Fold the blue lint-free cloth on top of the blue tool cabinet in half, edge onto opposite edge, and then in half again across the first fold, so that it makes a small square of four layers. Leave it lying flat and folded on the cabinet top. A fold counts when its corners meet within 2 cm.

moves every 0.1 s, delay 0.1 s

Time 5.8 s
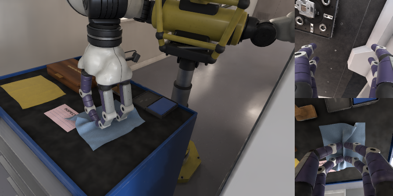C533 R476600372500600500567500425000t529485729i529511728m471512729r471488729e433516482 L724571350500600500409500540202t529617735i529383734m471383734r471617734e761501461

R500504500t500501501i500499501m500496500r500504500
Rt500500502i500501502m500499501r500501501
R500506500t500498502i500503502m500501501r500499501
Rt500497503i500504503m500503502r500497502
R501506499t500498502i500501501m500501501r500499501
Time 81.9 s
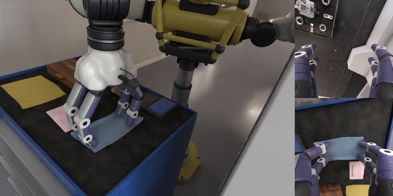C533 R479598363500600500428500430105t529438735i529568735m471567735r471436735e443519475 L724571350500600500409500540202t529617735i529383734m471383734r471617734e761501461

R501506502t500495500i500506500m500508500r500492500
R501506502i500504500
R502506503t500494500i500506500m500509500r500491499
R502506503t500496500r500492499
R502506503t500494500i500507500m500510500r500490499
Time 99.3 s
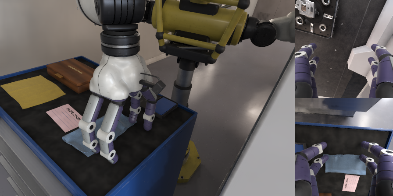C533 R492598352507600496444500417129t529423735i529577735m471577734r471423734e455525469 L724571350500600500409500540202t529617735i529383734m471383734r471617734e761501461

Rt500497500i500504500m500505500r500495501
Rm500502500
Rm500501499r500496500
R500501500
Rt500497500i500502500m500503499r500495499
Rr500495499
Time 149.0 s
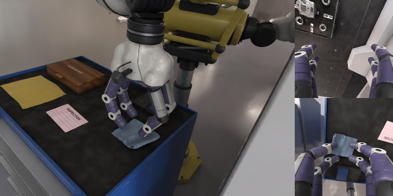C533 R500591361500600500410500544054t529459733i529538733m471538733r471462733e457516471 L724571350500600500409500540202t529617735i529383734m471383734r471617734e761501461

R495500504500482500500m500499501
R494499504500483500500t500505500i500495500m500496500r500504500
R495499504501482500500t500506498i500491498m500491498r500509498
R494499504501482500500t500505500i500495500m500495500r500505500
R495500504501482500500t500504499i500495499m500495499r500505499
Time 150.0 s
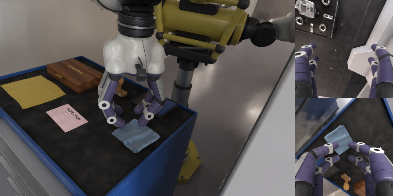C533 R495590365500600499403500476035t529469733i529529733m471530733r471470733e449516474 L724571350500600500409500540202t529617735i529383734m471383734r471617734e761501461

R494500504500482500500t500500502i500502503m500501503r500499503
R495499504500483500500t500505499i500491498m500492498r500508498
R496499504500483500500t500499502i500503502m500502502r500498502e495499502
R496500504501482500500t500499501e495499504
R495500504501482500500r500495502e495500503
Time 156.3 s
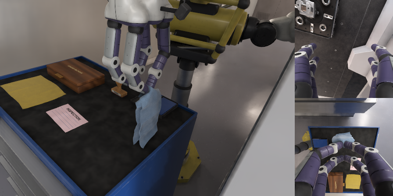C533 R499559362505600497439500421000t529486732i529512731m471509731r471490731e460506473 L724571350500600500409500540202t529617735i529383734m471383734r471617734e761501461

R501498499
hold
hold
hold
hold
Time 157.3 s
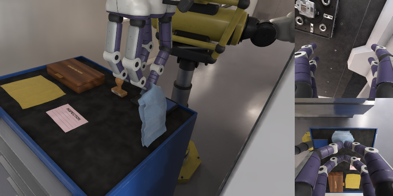C533 R499558362505600496439500421000t529486732i529512731m471509731r471490731e461506473 L724571350500600500409500540202t529617735i529383734m471383734r471617734e761501461

hold
hold
hold
hold
hold
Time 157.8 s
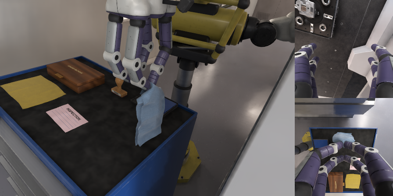C533 R499558362505600496439500421000t529486732i529512731m471509731r471490731e461506473 L724571350500600500409500540202t529617735i529383734m471383734r471617734e761501461

hold
hold
hold
hold
hold
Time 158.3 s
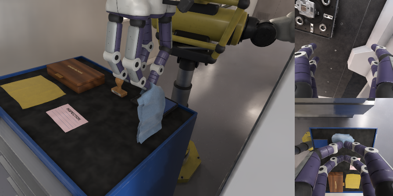C533 R499558362505600496439500421000t529486732i529512731m471509731r471490731e461506473 L724571350500600500409500540202t529617735i529383734m471383734r471617734e761501461

hold
hold
hold
hold
hold
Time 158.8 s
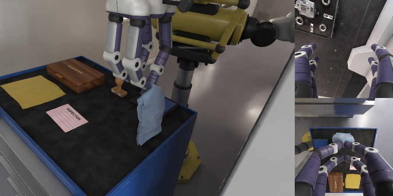C533 R499558362505600496439500421000t529486732i529512731m471509731r471490731e461506473 L724571350500600500409500540202t529617735i529383734m471383734r471617734e761501461

hold
hold
hold
hold
hold
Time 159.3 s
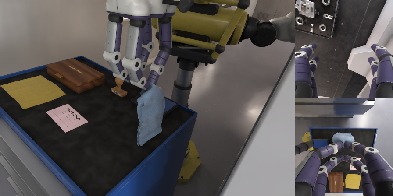C533 R499558362505600496439500421000t529486732i529512731m471509731r471490731e461506473 L724571350500600500409500540202t529617735i529383734m471383734r471617734e761501461

hold
hold
hold
hold
hold
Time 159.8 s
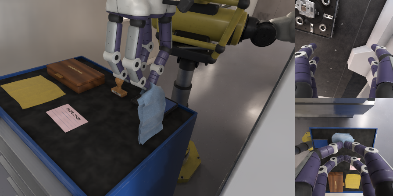C533 R499558362505600496439500421000t529486732i529512731m471509731r471490731e461506473 L724571350500600500409500540202t529617735i529383734m471383734r471617734e761501461

hold
hold
hold
hold
R503497497499500499500
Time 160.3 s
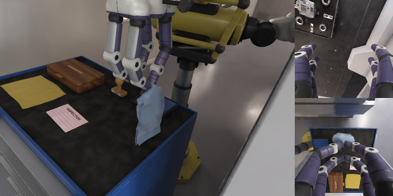C533 R499558362505600496439500421000t529486732i529512731m471509731r471490731e461506473 L724571350500600500409500540202t529617735i529383734m471383734r471617734e761501461

R507494494
R512492490499500498500
R517492486498500497500
R521496483497500497500
R523499482496500497500
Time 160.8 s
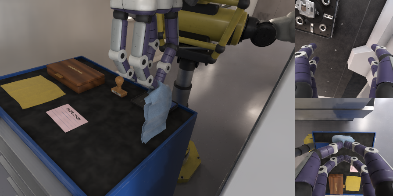C533 R504554358509599494439501421000t529486732i529512731m471509731r471490731e468506471 L724571350500600500409500540202t529617735i529383734m471383734r471617734e761501461

R523503481495500496500
R522507481494500496500
R516517486495500497500e492507498
R509525491e486509498
R503528496499500501500e487509498
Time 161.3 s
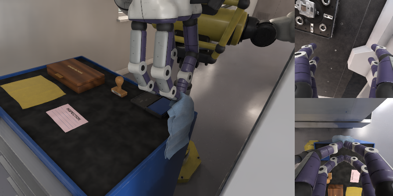C533 R516558349516598489439501421000t529486732i529512731m471509731r471490731e477510468 L724571350500600500409500540202t529617735i529383734m471383734r471617734e761501461

R500526498501500501500
R499519500501500501500
R499513501
R499507501500500501500
hold
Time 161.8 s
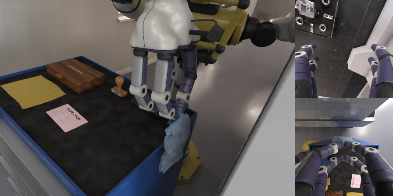C533 R517569348514598489439500421000t529486732i529512731m471509731r471490731e473514467 L724571350500600500409500541202t529617735i529383734m471383734r471617734e761501461

hold
hold
hold
hold
hold
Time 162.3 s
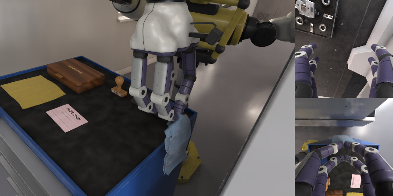C533 R516570348513599489439500421000t529486732i529512731m471509731r471490731e473515467 L724571350500600500409500540202t529617735i529383734m471383734r471617734e761501461

hold
hold
hold
hold
hold
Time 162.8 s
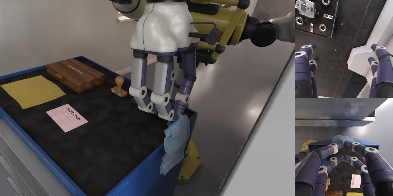C533 R517570348513599489439500421000t529486732i529512731m471509731r471490731e473515467 L724571350500600500409500540202t529617735i529383734m471383734r471617734e761501461

hold
hold
hold
hold
hold
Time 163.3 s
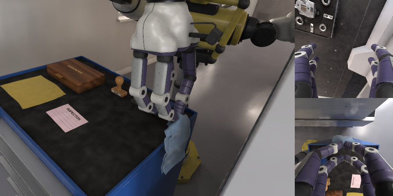C533 R517570348513599489439500421000t529486732i529512731m471509731r471490731e473515467 L724571350500600500409500540202t529617735i529383734m471383734r471617734e761501461

hold
hold
hold
hold
hold
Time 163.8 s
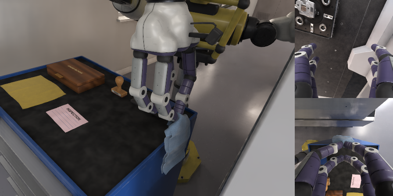C533 R517570348513599489439500421000t529486732i529512731m471509731r471490731e473515467 L724571350500600500409500540202t529617735i529383734m471383734r471617734e761501461

hold
hold
hold
hold
hold
hold
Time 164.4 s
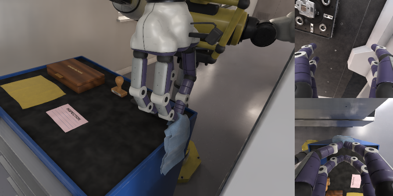C533 R517570348513599489439500421000t529486732i529512731m471509731r471490731e473515467 L724571350500600500409500540202t529617735i529383734m471383734r471617734e761501461

hold
hold
hold
hold
hold
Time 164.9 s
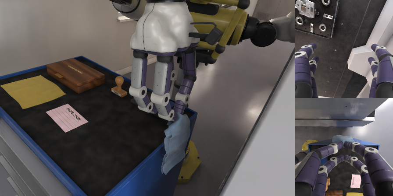C533 R517570348513599489439500421000t529486732i529512731m471509731r471490731e473515467 L724571350500600500409500540202t529617735i529383734m471383734r471617734e761501461

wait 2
R500501501
R497504503
R492507506501500501500
R486511510503500503500
R484514513504500503500
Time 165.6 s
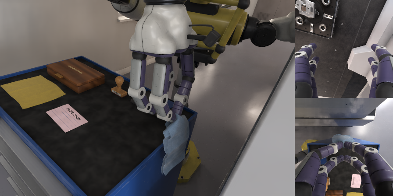C533 R515572349512599490439499421000t529486732i529512731m471509731r471490731e470515468 L724571350500600500409500540202t529617735i529383734m471383734r471617734e761501461

R484516515503500503500
R482516516503500503500
R482515516504500503500
R482515515504500503500e485501505
R481515515504500502500e483500507
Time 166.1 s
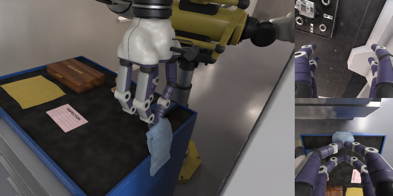C533 R506580357506600494439499421000t529486732i529512732m471509731r471490731e459517470 L724571350500600500409500541202t529617735i529383734m471383734r471617734e761501461

R481514517503500502500
R481513516503500502500
R482513516
R481512516503500501500
R479511517
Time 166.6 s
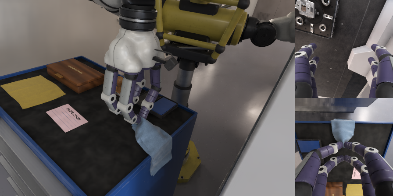C533 R495588365501600498439499421000t529486732i529512732m471509731r471490731e447518474 L724571350500600500409500541202t529617735i529383734m471383734r471617734e761501461

R480510518
R480510518502500500500e477501513
R479509518
R479507517
R478508518
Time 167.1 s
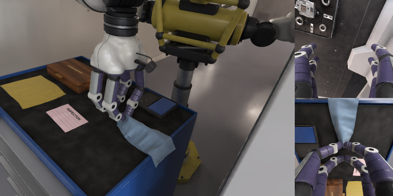C533 R484593374499600499439499421000t529486732i529512732m471509731r471490731e433519481 L724571350499600500409500541202t529617735i529383734m471383734r471617734e761501461

R479507517
R481505516
R484503513e485500512
R489502509e491497509
R492501506501500500500
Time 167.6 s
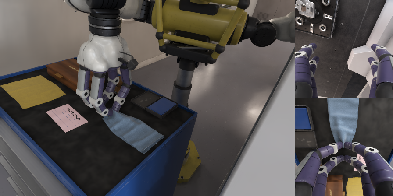C533 R473597383500600499439499421000t529486732i529512732m471509731r471490731e421521488 L724571350500600500409500540202t529617735i529383734m471383734r471617734e761501461

R496501503
hold
hold
hold
hold
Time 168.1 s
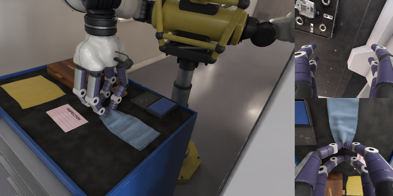C533 R471597384500600500439500421000t529486732i529512732m471509731r471490731e419520490 L724571350500600500409500540202t529617735i529383734m471383734r471617734e761501461

hold
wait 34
R500503500
R500505500
R499506500
R500504500t500519492i500474487m500476488r500524488
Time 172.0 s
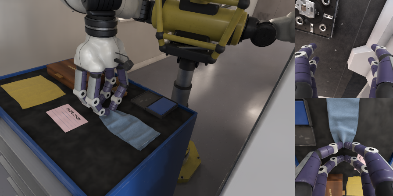C533 R471598384500600500439500421000t529486732i529512732m471509731r471490731e419521490 L724571350500600500409500540202t529617735i529383734m471383734r471617734e761501461

R500502500t500516493i500478490m500480490r500520491
Rt500514494i500480491m500482492r500518492
Rt500510496i500486494m500488495r500512495
Rt500499499i500500499m500502500r500498500
Rt500493502i500509502m500511503r500489503
R500501500t500491502i500510503m500512503r500488503
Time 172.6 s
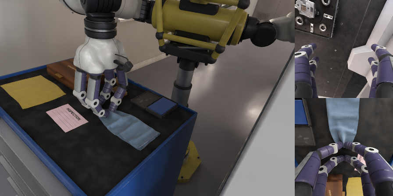C533 R471599384500600500439500421002t529486733i529513732m471510732r471489732e419521490 L724571350500600500409500540202t529617735i529383734m471383734r471617734e761501461

Rt500491503i500511504
Rt500492502i500509503r500496501
Ri500507502
Rt500493501i500510501m500504500r500497500
Rt500494501i500509501
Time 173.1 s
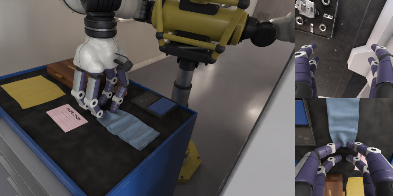C533 R471598384500600500439500421020t529476735i529522734m471522735r471478734e418521490 L724571350500600500409500540202t529617735i529383734m471383734r471617734e761501461

R500502500t500494501i500509501r500497500
hold
Rt500495500i500507501m500503500r500496500
Rm500503500
Rt500494500i500507501m500505500r500495500
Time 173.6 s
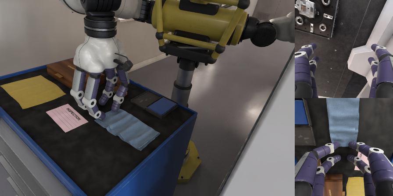C533 R471598384500600500439500421034t529471735i529530735m471526735r471475734e418521490 L724571350500600500409500540202t529617735i529383734m471383734r471617734e761501461

Rt500495501
Rt500493501i500509501m500505500r500495500
Rt500494501
Rt500494501i500508501
Ri500505501
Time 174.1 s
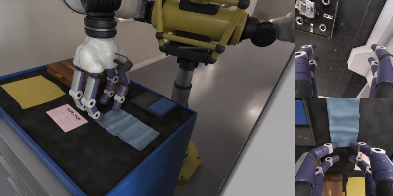C533 R471598384500600500439500421044t529466734i529535734m471532735r471468734e418521490 L724571350500600500409500540202t529617735i529383734m471383734r471617734e761501461

hold
R500498500t500502500i500499500m500496499r500504499
R501493500500501500500t500504499i500496499m500494498r500506498
R503485498500505500500t500503499i500496499m500496499r500504499
R505480496500510500500t500498500i500501500m500504501r500496501
R507481494500515501500t500495501i500505501m500509502r500491502
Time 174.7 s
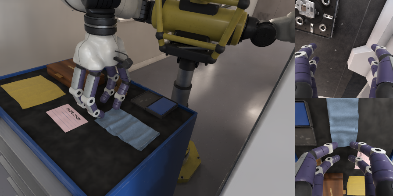C533 R472595384500600500437500423041t529467734i529533734m471528733r471471733e419520490 L724571350500600500409500540202t529617735i529383734m471383734r471617734e761501461

R508487494501517501500t500494501i500507501m500510501r500490501
R508492493500518500500t500495500i500506500m500508500r500492500e513491492
R509495493500518500500e511492495
R509496493500518500500i500502500e511494495
R509497493499518500500t500499500
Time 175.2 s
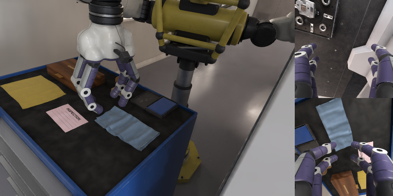C533 R476589381500600500415500447055t529460735i529540734m471540735r471460734e426515487 L724571350500600500409500540202t529617735i529383734m471383734r471617734e761501461

R508498493499518500500
R508497493499518500500
R509497493500517500500
R509498492500518500500
R509498492500518500500e511494496
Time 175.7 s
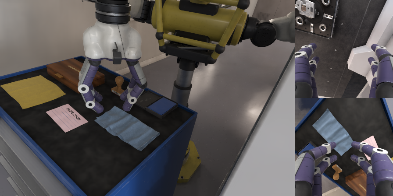C533 R481587377500600500402500478056t529459735i529541734m471540734r471459734e432514484 L724571350500600500409500540202t529617735i529383734m471383734r471617734e761501461

R509498493499517501500
R509498493499517501500
R509499493499518500500
R508500493499518500500
R508499493499518500500
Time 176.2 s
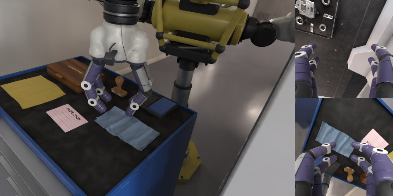C533 R486586373500600500401500513056t529459735i529541734m471540734r471459734e438512480 L724571350500600500409500540202t529617735i529383734m471383734r471617734e761501461

R509499493500518500500
R509499492500517500500e513496495
R509500492500517500500
R509499493499517500500
R508501494499515500500
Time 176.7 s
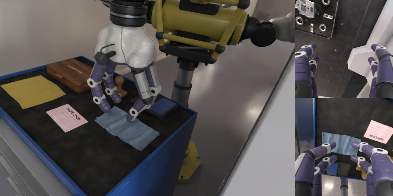C533 R490586370500600501411500546056t529459735i529541734m471540734r471459734e445511477 L724571350500600500409500540202t529617735i529383734m471383734r471617734e761501461

R505501495499512501500
R503500498500507500500
hold
R500500500
hold
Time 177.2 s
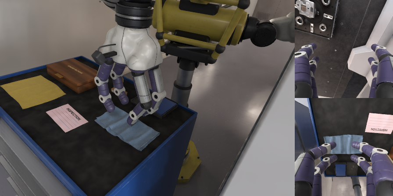C533 R493586368500600501421500562056t529459735i529541734m471540734r471459734e448511476 L724571350500600500409500540202t529617735i529383734m471383734r471617734e761501461

hold
R500503501t500505499i500493499m500493499r500507499
R500505501t500505500i500496500m500495500r500504500
R500507501t500501500i500499500m500499500r500500501
R501506500t500506499i500491498m500491498r500508498
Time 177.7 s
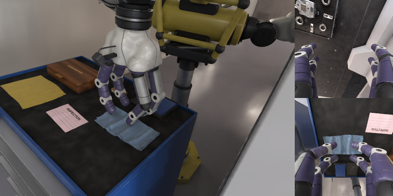C533 R493587368500600500421500561048t529464734i529537734m471536734r471464734e447512476 L724571350500600500409500540202t529617735i529383734m471383734r471617734e761501461

R501506500t500503500i500496500m500497500r500504500
R500506500t500506499i500492498m500491498r500509498
R500506500t500502501i500499501m500499501r500501501
R500505500t500504499i500494499m500494499r500506499
Rt500511497i500484496m500485496r500516496
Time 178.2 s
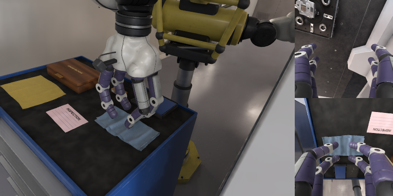C533 R493591368500600500421500561037t529468734i529531733m471530733r471469734e447513476 L724571350500600500409500540202t529617735i529383734m471383734r471617734e761501461

R500501500t500502500i500499500m500499500r500502500
Rt500509498i500489497m500488497r500512497
R500501500t500495502i500507503m500507503r500494503
R500503500t500503499i500494499m500494499r500506499
R500504500t500495502i500508503m500509503r500491503
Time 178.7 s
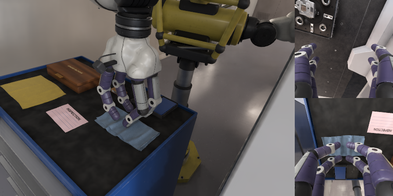C533 R493591368500600500421500561022t529475733i529522732m471521732r471479732e446514476 L724571350500600500409500540202t529617735i529383734m471383734r471617734e761501461

R500505500r500494502
R500506500
R500506500
R500506500
R500506500
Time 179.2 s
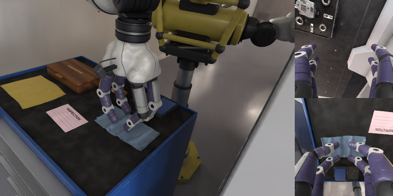C533 R493594368500600500421500561031t529472734i529528734m471528734r471472735e446515476 L724571350500600500409500540202t529617735i529383734m471383734r471617734e761501461

R500506501
R500506500
R500506500t500504500i500496500m500496500r500505500
hold
Rt500504500i500496500m500496500
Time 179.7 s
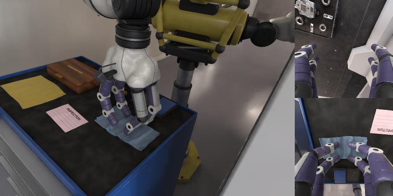C533 R493598368500600501421500561028t529474734i529527734m471527734r471474735e445517475 L724571350500600500409500540202t529617735i529383734m471383734r471617734e761501461

R499500500t500503499i500495498m500495498r500506498
R500503500t500512496i500482494m500482494r500519493
R500506500t500519492i500472488m500471488r500529487
R500507500t500516494i500478491m500477491r500523490
R500506500t500506498i500491497m500490496r500510496
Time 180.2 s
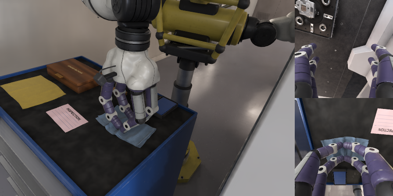C533 R493599368500600500421500561000t529488730i529508728m471511729r471491729e445517475 L724571350500600500409500540202t529617735i529383734m471383734r471617734e761501461

R500506500t500501501i500499501m500496499r500504499
R500507500t500498502i500502502m500499501r500501501
Rt500497502i500504502m500501501r500498502
Rt500496503i500505503m500503502r500497502
R500506500t500498502i500501501m500500501r500500501
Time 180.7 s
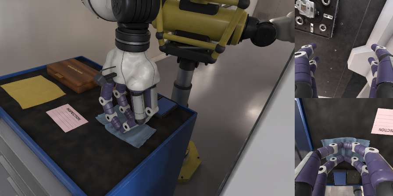C533 R493599368500600500421500561000t529488730i529512730m471512731r471490731e444518475 L724571350500600500409500540202t529617735i529383734m471383734r471617734e761501461

Rt500504499i500490497m500490497r500511497
R500507500t500513495i500478490m500478490r500523490
hold
Rt500514494i500478490m500476489r500523489
Rt500516493i500475488m500474487r500526487
Rm500473487
Ri500474487m500472487
Rr500527487
hold
Rt500517492
R500500500500500500500r500527486
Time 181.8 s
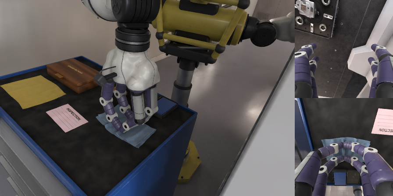C533 R493599368500600500421500561000t529490731i529509731m471511731r471491731e444518475 L724571350500600500409500540202t529617735i529383734m471383734r471617734e761501461

R499497500t500511495i500482492m500480491r500519491
R499495501t500498501i500499500m500498499r500501499
R499491502t500489503i500511503m500510503r500488503
R499489503t500488503i500513503m500512503r500486503
R499487503t500489503i500514503m500512503r500486503
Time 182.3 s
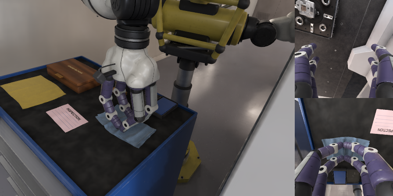C533 R493597368500600500421501561000t529487732i529511732m471512732r471489732e444517476 L724571350500600500409500540202t529617735i529383734m471383734r471617734e761501461

R499487504t500494501m500508501
R499488504501500501500t500494500i500507500m500507500r500493500
R499491503i500505500
R499494502r500497500
R499497501
